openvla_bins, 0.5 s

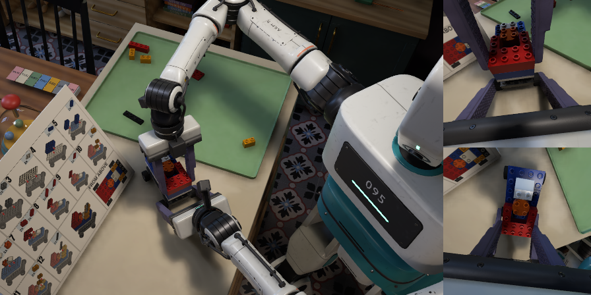R -106 80 1188, 4 71 70, 86 -38 34, 63. L -107 128 1248, -43 -17 89, 86 -39 34, 89. Base. Camera 1110, 5 -58 -81

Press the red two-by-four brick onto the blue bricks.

127 122 119 127 128 128 105 128 128 128 128 128 128 159 128 128 128
